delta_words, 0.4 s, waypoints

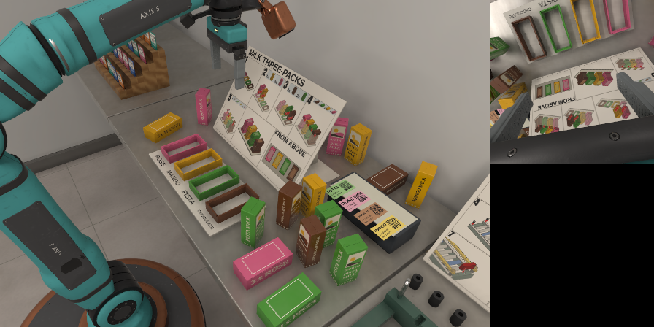R -42 374 781, 0 100 0, -49 0 87, 110. Base. Camera 694, 0 64 77, 100 0 0

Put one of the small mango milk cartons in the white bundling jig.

R right 0 tipaway 0 B514448527
